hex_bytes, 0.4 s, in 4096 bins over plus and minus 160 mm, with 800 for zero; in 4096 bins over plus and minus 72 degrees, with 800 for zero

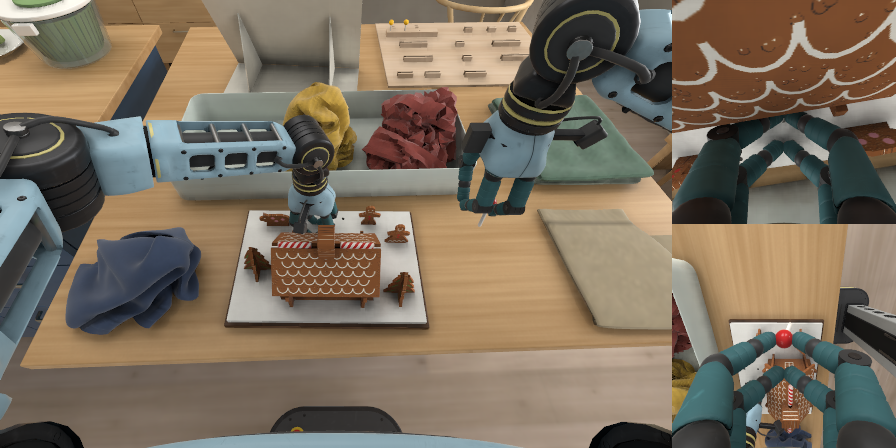R 197 335 274, 0 100 0, 0 0 -100, 12, tips 19 -14 131, 19 15 131, -19 7 128, -19 -7 129. L -44 538 367, 0 100 1, -98 0 20, 0, tips 18 8 131, 19 -8 131, -19 -7 131, -19 7 132. Base. Head 0 55. Camera 576, 0 82 57, 100 0 0

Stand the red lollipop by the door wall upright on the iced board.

7FD7FC801800800800FFF8008008008008008008008008008008008007D67DC7DD800800800FFF7FF7C47EC8008447EE8008487E38007BD7E2800800800800800
